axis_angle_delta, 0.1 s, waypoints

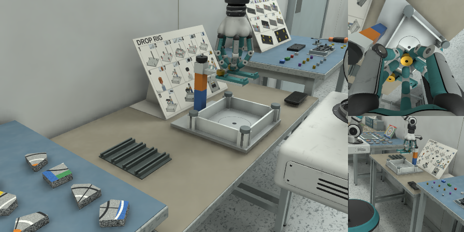R 489 -240 205, 0 0 -100, -95 32 0, 33, tips 0 -24 146, 23 -8 147, 14 21 146, -15 19 146, -22 -7 146. Base. Camera 36 642 471, 56 -71 -42, -79 -62 0

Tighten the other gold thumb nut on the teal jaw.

position: -0.1 -0.1 -0.1; rotation: 0.38 0.22 0.90 0.2; gripper: 3.6; thumb: 0.0 -0.1 0.0; index: 0.1 0.0 0.0; middle: 0.1 0.1 0.0; ring: -0.1 0.3 0.0; little: -0.3 -0.1 0.0
base: 0.0 0.0 0.0
